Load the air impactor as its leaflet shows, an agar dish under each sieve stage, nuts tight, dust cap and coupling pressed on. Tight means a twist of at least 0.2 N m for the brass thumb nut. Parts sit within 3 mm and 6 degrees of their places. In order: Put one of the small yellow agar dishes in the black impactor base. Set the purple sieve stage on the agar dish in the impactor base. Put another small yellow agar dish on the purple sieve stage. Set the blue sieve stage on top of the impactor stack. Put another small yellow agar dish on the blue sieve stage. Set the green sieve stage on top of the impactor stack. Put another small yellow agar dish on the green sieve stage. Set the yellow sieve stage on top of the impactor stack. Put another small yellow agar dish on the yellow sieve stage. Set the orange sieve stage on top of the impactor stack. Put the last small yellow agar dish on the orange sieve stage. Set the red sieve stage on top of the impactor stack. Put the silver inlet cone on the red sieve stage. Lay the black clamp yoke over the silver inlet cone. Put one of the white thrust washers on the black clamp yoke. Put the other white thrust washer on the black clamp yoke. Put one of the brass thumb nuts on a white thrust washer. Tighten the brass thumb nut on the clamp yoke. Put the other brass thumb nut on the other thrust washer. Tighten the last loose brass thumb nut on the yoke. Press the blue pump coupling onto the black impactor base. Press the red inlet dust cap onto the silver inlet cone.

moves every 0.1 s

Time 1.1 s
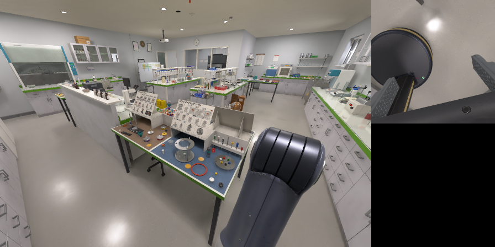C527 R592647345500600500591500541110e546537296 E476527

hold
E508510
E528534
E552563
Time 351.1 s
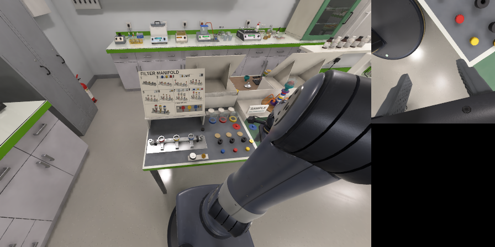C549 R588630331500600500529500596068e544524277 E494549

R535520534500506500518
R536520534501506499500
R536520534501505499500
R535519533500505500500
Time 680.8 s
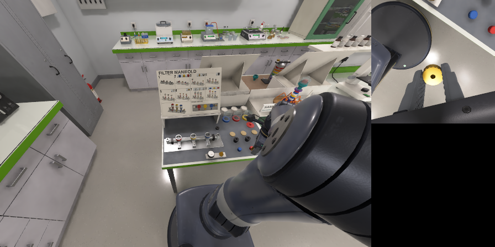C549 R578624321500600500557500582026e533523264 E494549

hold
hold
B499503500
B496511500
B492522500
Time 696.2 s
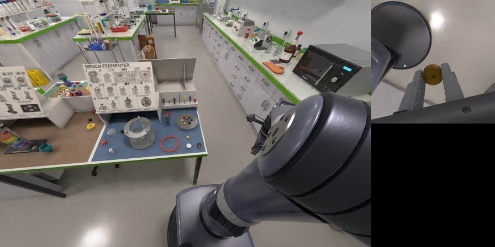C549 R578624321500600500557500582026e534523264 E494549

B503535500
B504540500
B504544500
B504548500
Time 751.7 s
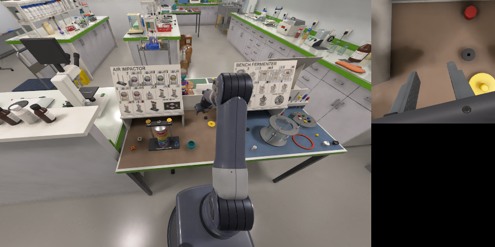C549 R528659422485592536593501537042e535552333 E494549

R519500546500506499500
R519500547500506499500
R519502548500506500500
R518509544500506500500
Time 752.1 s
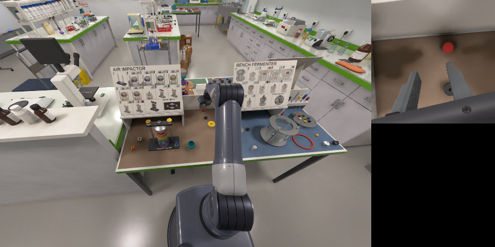C549 R536661443489593536596501529039e539567344 E494549

R515518538501507500500
R510521525501506500500
R504520511501504500500
R501513503501503500500
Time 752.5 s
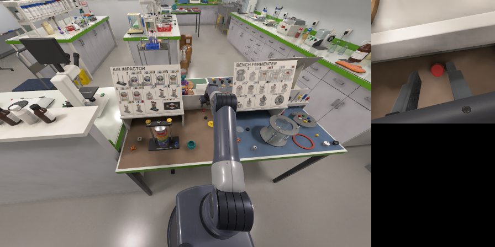C549 R540670452491593536598501521039e540583352 E494549

R500505500
hold
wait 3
R499499499
hold
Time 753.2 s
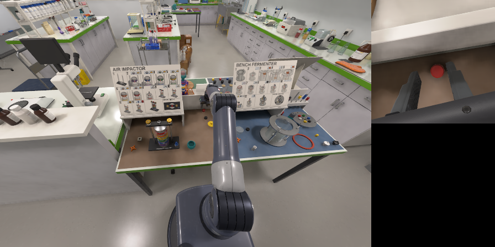C549 R539670452492593537598501521039e540583352 E494549

hold
R500501499
R501509498
R503518498
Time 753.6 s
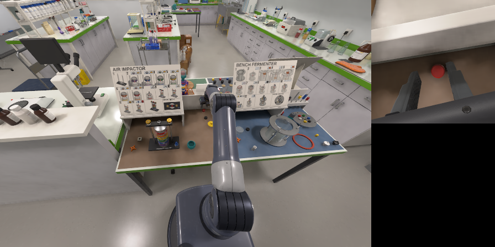C549 R539672452492593537598501521039e540584352 E494549

R504521498
R503520498
R501517498
R501515498
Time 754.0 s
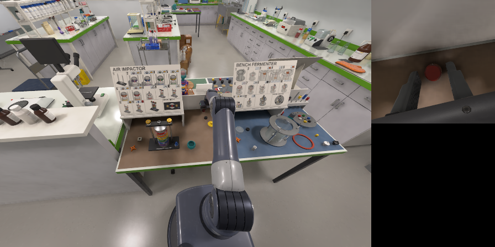C549 R540681451492593537598501521039e541589354 E494549

R500508498
hold
hold
hold
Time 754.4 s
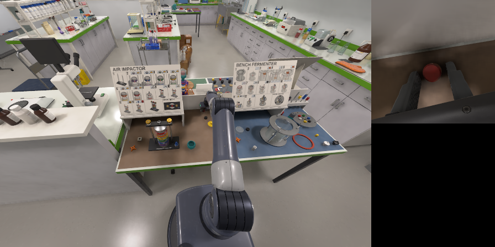C549 R540683451492593537598501521039e541590354 E494549

R501499499500500499476
hold
R500499500
hold
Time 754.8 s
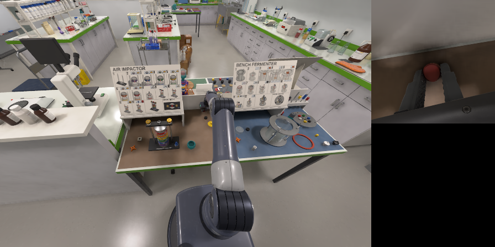C549 R541683451493593537598500521024e540590354 E494549

hold
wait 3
R500487499
R499475499
R499471500
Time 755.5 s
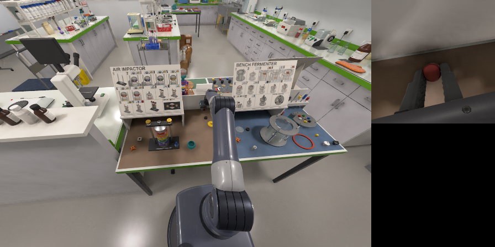C549 R540678451493593537598500521024e540587353 E494549

R500478499
R501487499
hold
hold
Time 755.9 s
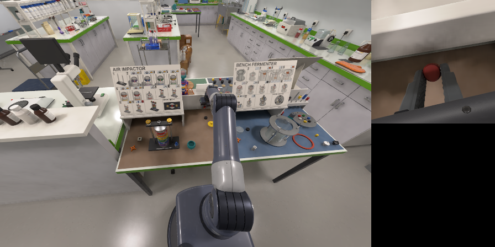C549 R540672451493593537598500521024e540583352 E494549

hold
R500487499
R499473499
R498459498
R496452496
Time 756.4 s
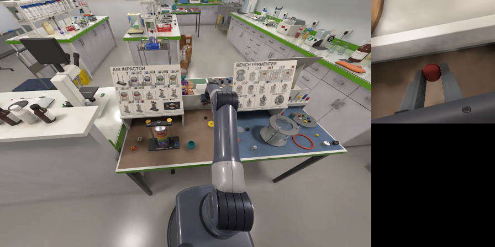C549 R540662451493593537598500521024e540578350 E494549

R490450489
R482456481
R474465471
R469474464
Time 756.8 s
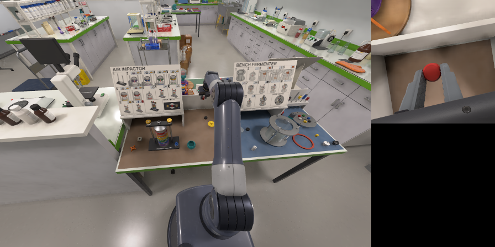C549 R533644443493593537598500521024e536562341 E494549

R465481461
R464486461
R464488461
R465487462
